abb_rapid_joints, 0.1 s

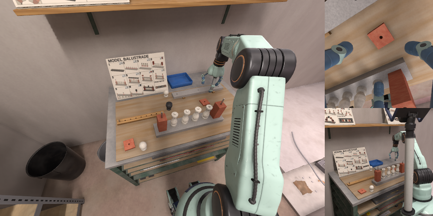R joints 25 38 63 3 73 121, 550 -259 168, -1 0 -100, -84 -54 0, 83, tips 0 -50 146, 43 25 147, -43 25 147. Torso joints 280. Base. Head -14 50. Camera 47 191 646, 62 -16 -77, -24 -97 0
MoveAbsJ [25.4,37.7,62.6,3.4,73.1,121.1], vmax, fine, tool0;
g_MoveTo 83.4;
Set_thumb [0.0,-49.7,146.4];
Set_index [43.0,24.6,146.7];
Set_middle [-43.3,24.9,146.9];
Set_torso [280.0];
Set_base [0.0,0.0,0.0];
Set_head [-14.0,49.9];

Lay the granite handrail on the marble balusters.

MoveAbsJ [24.7,41.4,57.7,3.4,73.8,130.9], vmax, fine, tool0;
g_MoveTo 90.7;
Set_thumb [0.0,-53.6,146.4];
Set_index [45.8,27.0,146.7];
Set_middle [-46.1,27.0,146.9];
Set_base [0.2,-0.1,0.0];
Set_head [-14.0,50.0];
